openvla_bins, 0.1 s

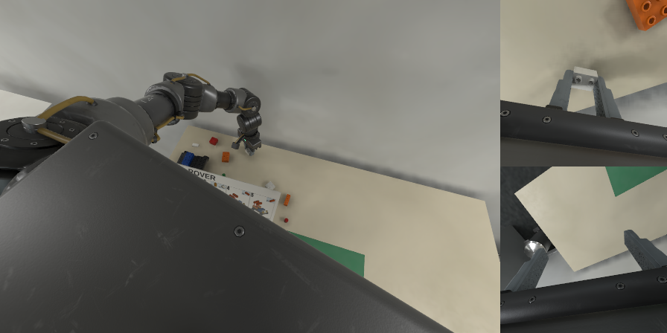R 568 182 222, 0 47 88, -85 -47 25, 110. L -3 -76 937, 0 46 89, -59 -72 37, 30. Base. Head 32 62. Camera 831, 0 -47 -88

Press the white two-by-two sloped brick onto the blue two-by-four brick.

128 128 128 128 128 128 255 122 129 125 128 144 159 38 128 128 128 128 128
